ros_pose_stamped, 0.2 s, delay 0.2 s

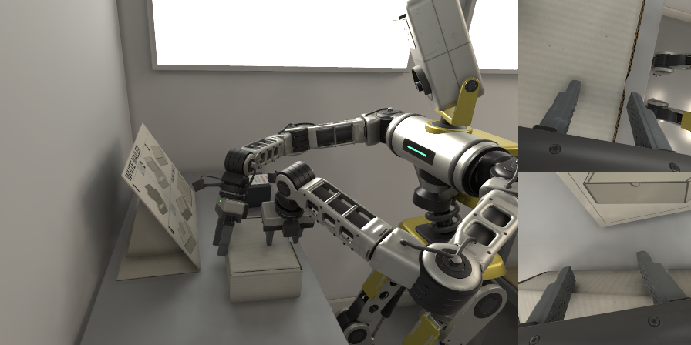R 602 -5 60, 28 30 -91, 4 -95 -30, 70. L 459 39 91, -5 -41 -91, -100 6 2, 53. Base. Camera 677 694 551, -21 -90 -39, -98 22 3
right_pose: {position: {x: 0.6023, y: -0.0048, z: 0.0598}, orientation: {x: -0.978, y: 0.002, z: -0.143, w: 0.152}}
right_gripper: {position: 0.0696}
left_pose: {position: {x: 0.4587, y: 0.0386, z: 0.0911}, orientation: {x: 0.672, y: -0.710, z: 0.135, w: 0.160}}
left_gripper: {position: 0.0527}
base: {forward: 0.0000, left: 0.0000, turn_left: 0.000}

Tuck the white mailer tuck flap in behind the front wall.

right_pose: {position: {x: 0.6025, y: -0.0048, z: 0.0599}, orientation: {x: -0.978, y: 0.001, z: -0.143, w: 0.152}}
left_pose: {position: {x: 0.4590, y: 0.0375, z: 0.0875}, orientation: {x: 0.676, y: -0.706, z: 0.119, w: 0.175}}
left_gripper: {position: 0.0525}
base: {forward: 0.0001, left: 0.0000, turn_left: 0.000}
